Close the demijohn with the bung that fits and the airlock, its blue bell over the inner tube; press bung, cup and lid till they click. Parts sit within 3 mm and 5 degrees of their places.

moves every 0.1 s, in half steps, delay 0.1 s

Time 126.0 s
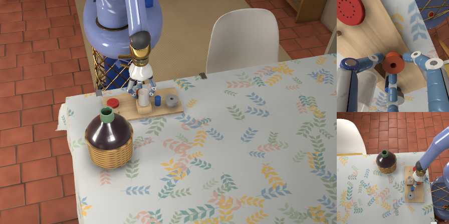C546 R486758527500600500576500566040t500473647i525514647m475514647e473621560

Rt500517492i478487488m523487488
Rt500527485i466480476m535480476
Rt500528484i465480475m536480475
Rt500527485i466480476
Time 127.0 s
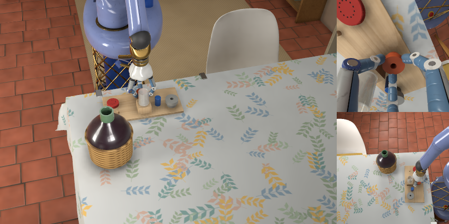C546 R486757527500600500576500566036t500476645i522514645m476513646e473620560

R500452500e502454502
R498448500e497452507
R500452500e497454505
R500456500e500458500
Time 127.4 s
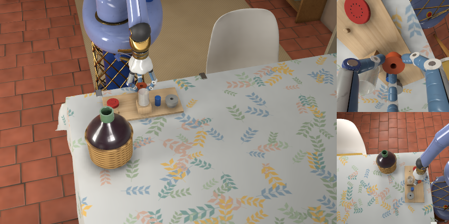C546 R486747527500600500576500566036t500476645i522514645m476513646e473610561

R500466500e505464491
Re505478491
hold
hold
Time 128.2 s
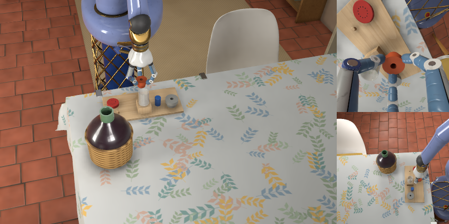C546 R486742527500600500576500566035t500476645i522514645m477514646e473605560

R500472500
R500460500
R500452500
R498444500
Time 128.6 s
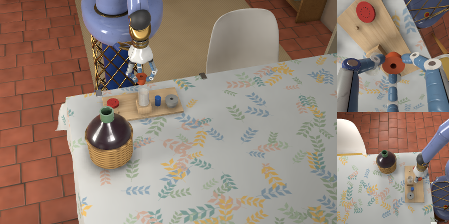C546 R486735527500600500576500565035t500476645i522514645m477514646e471601565

R498438498
R499432494
R498430490502498500500
R493428481
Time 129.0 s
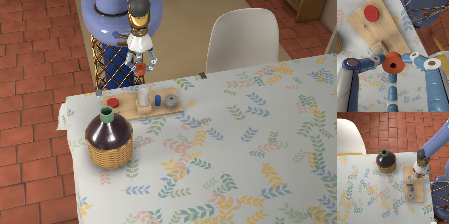C546 R486722527500600500576500566035t500476645i522514645m477514646e466595575

R489428469
R484434454
R480442440
R474452429
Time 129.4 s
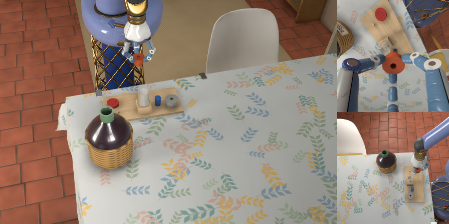C546 R483707519500600500575500566035t500476645i522514645m477513646e463593579

R471458422
R471464418
R471470418
R472474415e505524453
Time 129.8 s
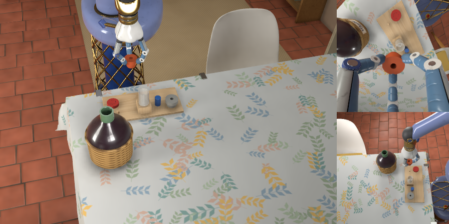C546 R477699503500600501575499566035t500476645i522514645m477513645e462596570

R470478416
R473482419i467479477m537482475
R471486422
R474490425
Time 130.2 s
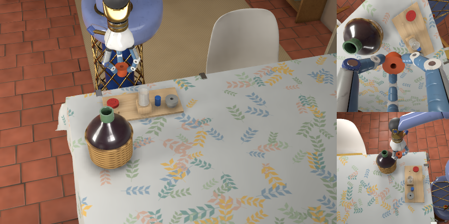C546 R471694485500600501575499566035t500476645i523514645m477514645e462603559

R476494429
R477496433
R480498438
R483500446
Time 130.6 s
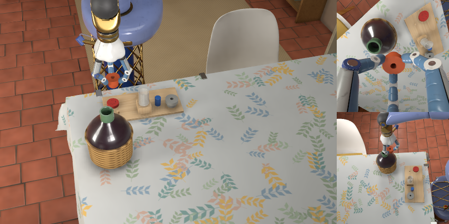C546 R466693470500600501575499566035t500476645i523513645m477514645e460613548

R484500452
R485498458
R486498466
R493500479
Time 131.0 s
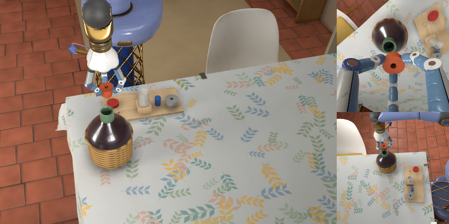C546 R463693461500600501575499566035t500476645i523513645m477514645e459621541

Ri466480476m535480475
hold
hold
R500506500
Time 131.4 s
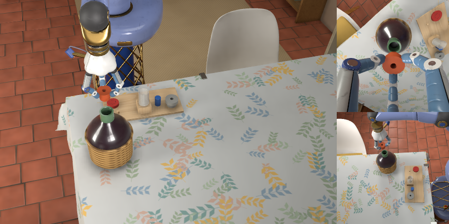C546 R462693459500600500575499566035t500476645i523513645m477514645e459622540

R500512502
R500520502
R500524502
R498528502
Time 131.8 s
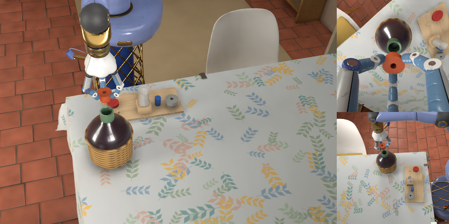C546 R462696459500600500575499566035t500476645i523513645m477514645e459623540

R498528502
R500526502498502500500
R500526502
R500522502
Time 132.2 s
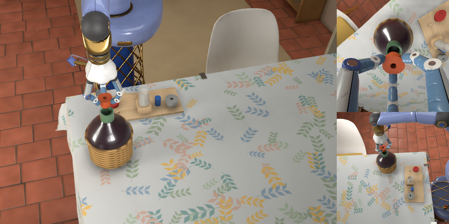C546 R462702459500600500576500566035t500476645i523513645m477514645e459623539

R498518502
hold
R500502500
hold
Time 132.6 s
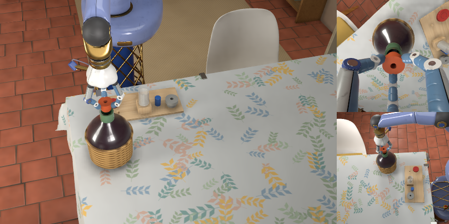C546 R462705460500600500576500565035t500476645i523513645m477514645e459623539

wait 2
R498502500
R498504502
R498508502
R500508500
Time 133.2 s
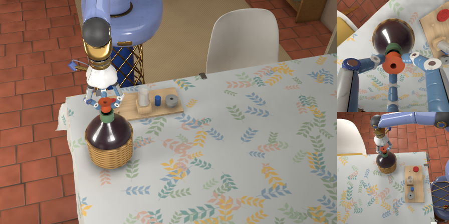C546 R462706460500600500576500565035t500476645i523513645m477514645e459623539

R500508500
R500508500
R500508500i466481477
R500508500
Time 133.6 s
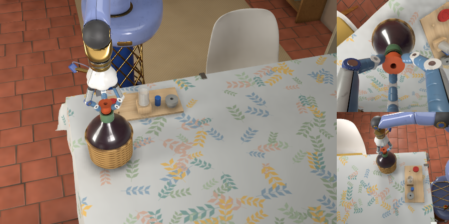C546 R462708460500600500576500565035t500476645i523513645m477514645e459624539

R500508500
R500508500
R500508500
R500510500
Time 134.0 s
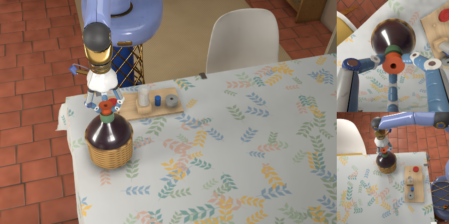C546 R462710460500600500576500565035t500476645i522514645m477514645e459625538

R500510500
R498508500
R498508500
R500508500
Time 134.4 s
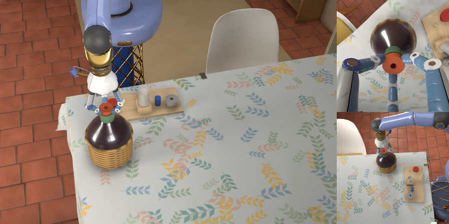C546 R462712460500600500576500565035t500476645i522514645m477514645e459625538

R500506500
hold
R500500500
hold
Rt500525487i466480477
Rm537481475
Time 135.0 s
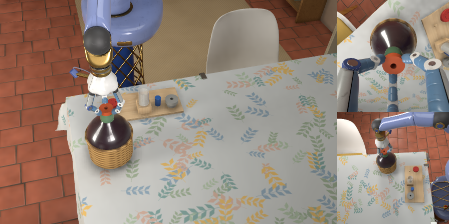C546 R462712460500600500576500565035t500476645i522514645m477514645e459625538

hold
hold
hold
R498498500
hold
R498496500
hold
hold
hold
hold
hold
R500498500
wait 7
R500500500t500518492i475484486m528486484
Rt500505498i492495497m509496497
Rt500499500i500500501m500500501
Rt500499500i501501500m499501500
Rt500499500i501501500m499501500
Rt500498499i501501499m499501499
Rt500493500i505503500m495503500
Rt500489501i510505500m491505500
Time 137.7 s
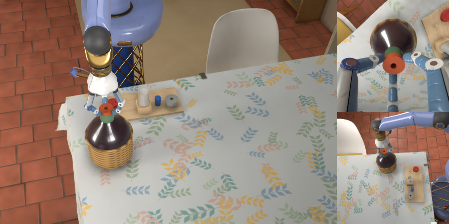C546 R462712460500600500576500565042t500472645i525516646m474515646e459625538

Ri508503501m493504501
hold
R500496500t500498500
R500488500
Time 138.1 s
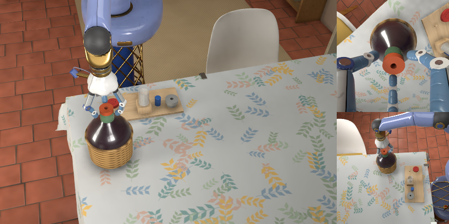C546 R462713460500600500576500565061t500462646i534519647m467520647e459625538

R498480500
R498474500
R500472500502498500500t500499501
R500474500
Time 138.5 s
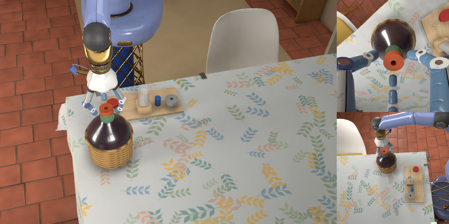C546 R462708460500600500576500566061t500462646i534519647m467520647e458624539

R500482500
R500490500
R500496500
hold
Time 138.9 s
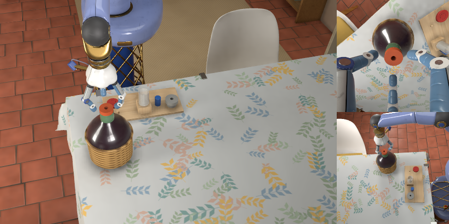C546 R462705460500600500575499566062t500461647i534519647m467520647e458624539

hold
R500490502
R501480506
R504474512
R507474517
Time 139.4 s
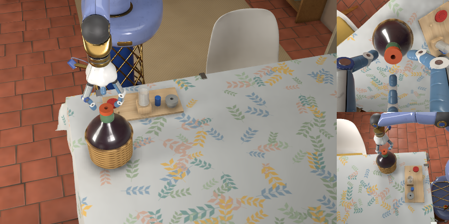C546 R462702461500600500575500566062t500461647i534519647m467520647e458621540

R512480526
R518486536
R523492541
R523494543
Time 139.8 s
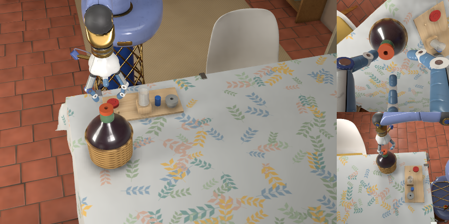C546 R465699467500600500575500566062t500461647i534519647m467520647e460614546

R526498547
R528502550
R529504552
R529506554
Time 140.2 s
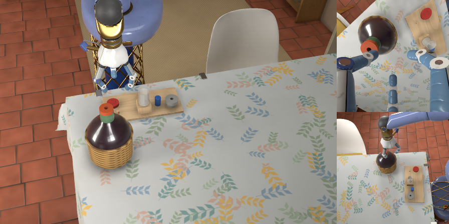C546 R471699477500600500575500566062t500461647i534519647m467520647e461607554

R529510554
R527514556
R528518558
R529520556
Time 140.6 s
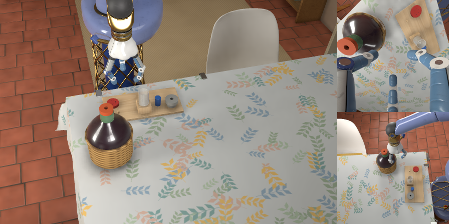C546 R477701488500600500575500566062t500461647i534519647m467520647e463602561

R529524556
R527526556500502500500
R527530556
R527534554
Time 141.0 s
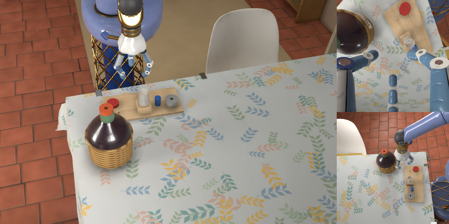C546 R483707500500600500576500565062t500461647i534519647m467520647e465599567

R524542551
R521548545
R516554534
R510558523e521516480
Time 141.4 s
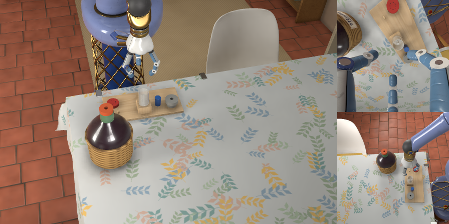C546 R488716510500600500576500565062t500461647i534519647m467520647e467599567

R506562511
R503562506
R500560502
R498558500
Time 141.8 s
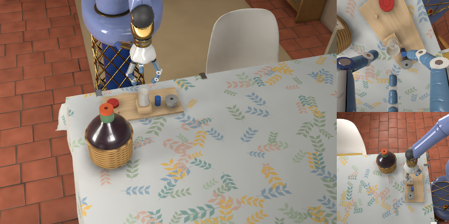C546 R489729513500600500576500565062t500461647i534519647m467520647e471604560

R500554500
R500552500
R500546500
R500542500
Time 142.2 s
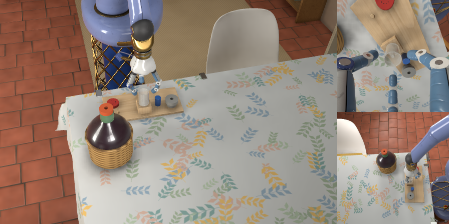C546 R489741513500600500576500565062t500461647i534519647m467520647e473610553

R500538500
R500534500
R500528500
R500524500
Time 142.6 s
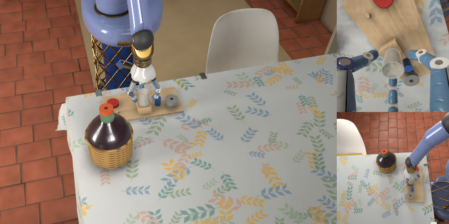C546 R489749513500600500576500565062t500461647i534519647m467520647e475615549

R500514500
hold
hold
hold
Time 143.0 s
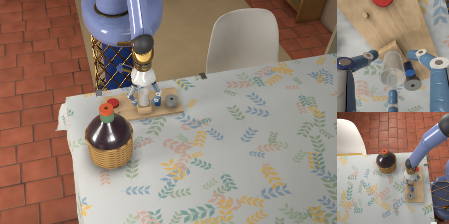C546 R489751513500600500576500565062t500461647i534519647m467520647e475616548

Rt500504500i497499500m503498500
Rt500509500i493496500m507495500
Rt500513500i490494500m511494500
Rt500513500i490494500m511494500
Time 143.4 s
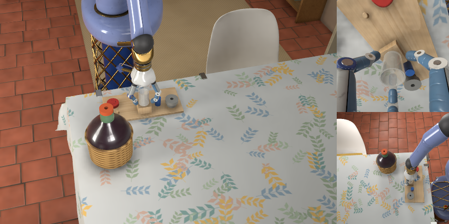C546 R489751513500600500576500565047t500469647i528516647m472516647e475616548

Rt500506500i491495500m505497500
Ri495497500m501499500
Rt500506498i495497498m506496498
Rt500514494i486492493m517490492
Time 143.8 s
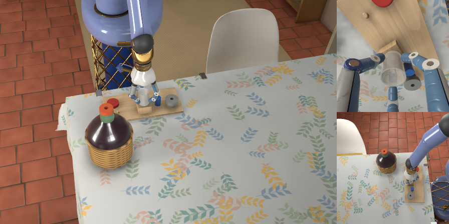C546 R489751513500600500576500565036t500475647i523513647m476514647e475616548

Rt500517493i482490491m521488490
Ri483490492m519489491
Ri482490491m519488491
Rt500516493m519487490
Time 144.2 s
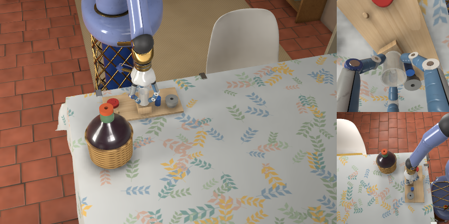C546 R489751513500600500576500565033t500476647i522512647m478514647e475616548

Ri481490490
hold
Rt500517493i480489490m520487489
Rt500518492i480489489m521486488
R500496500i479488489m522486488
R500490500
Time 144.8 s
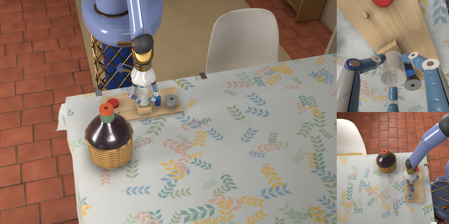C546 R489751513500600500576500565033t500476647i522512646m478513646e475616548

R500484500t500519491i478488488m523485487
R500480500
R500478500t500520491i477487487
R500476500i476487487m524484486
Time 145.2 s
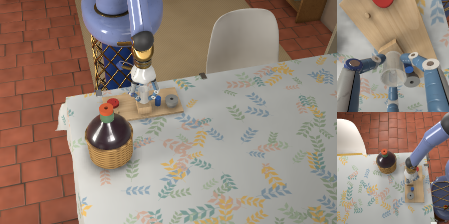C546 R489747513500600500576500565033t500477646i522512646m478513646e474613550

R498476500t500521490i476486486m525484485
R498476500i475486486
R500478500
R500480500
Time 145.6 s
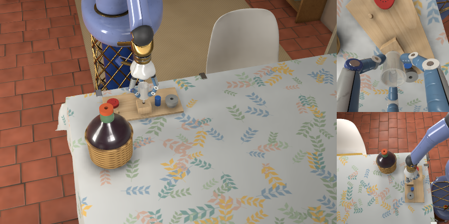C546 R489742513500600500576500565033t500477646i522512646m478513646e473610553

R500482500
R500486500
hold
hold
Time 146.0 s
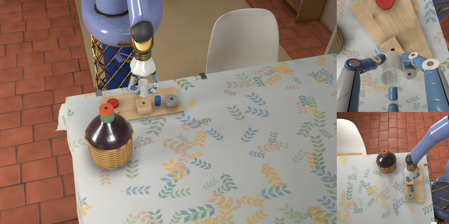C546 R489739513500600500576500565033t500477646i522512646m478513646e472609555

hold
R500488500
R500476500
R498468500e500482522
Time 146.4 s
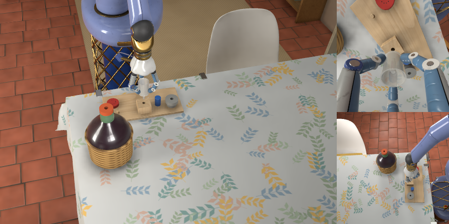C546 R489737512500600500576500565033t500477646i522512646m478513646e472607556

R498464498
R500458498
R500452498
R497448496
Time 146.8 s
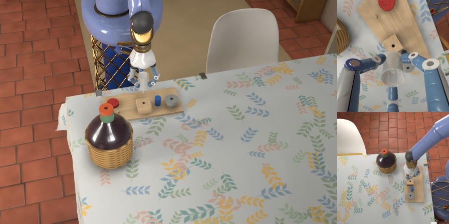C546 R488729512500600500576500565033t500477646i522512646m478513646e471603562

R497444494
R496442490
R494440487
R491438481
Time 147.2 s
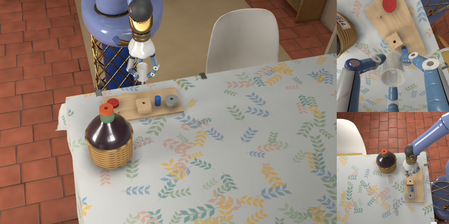C546 R487716510500600500576500565033t500477646i522512646m478513646e468599568

R486438476
R481442469
R478444461
R477448455i475486485m525483485
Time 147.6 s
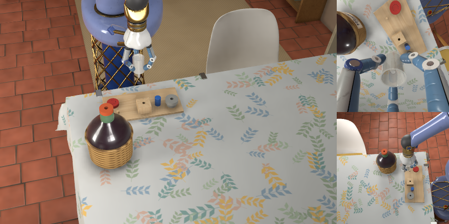C546 R484704504500600500576500565033t500477646i522512646m478513646e465597570

R474452452
R471456446
R469464444i474486485
R468468442
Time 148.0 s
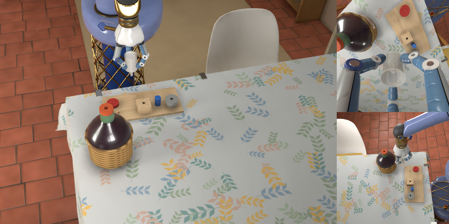C546 R478694493500600500576500565033t500477646i521512646m478513646e463599566

R468474442
R470480440
R472486440
R470492440
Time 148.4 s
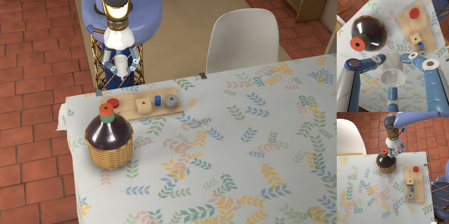C546 R472690481500600501576499565033t500477646i521512646m478513646e461604558

R470496442
R473500444
R475504447
R478506451
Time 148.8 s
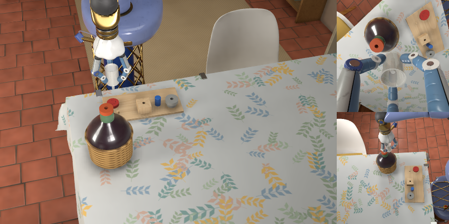C546 R466690469500600501576499566033t500477646i521512646m478513646e459612548

R479508457
R482512464
R487518472
R493522483
